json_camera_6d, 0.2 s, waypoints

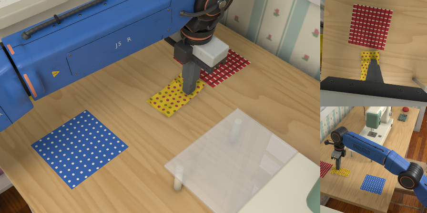R 66 -44 852, -2 58 82, 69 60 -40, 0. Camera 615, 2 -67 -74
{"arm": {"position": [0.066, -0.044, 0.852], "rotation": [0.721, -0.556, 0.413, 0.692, 0.597, -0.405], "gripper": 0.000}}

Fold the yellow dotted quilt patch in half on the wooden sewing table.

{"arm": {"position": [0.063, -0.045, 0.856], "rotation": [0.723, -0.555, 0.412, 0.691, 0.598, -0.406], "gripper": 0.040}}
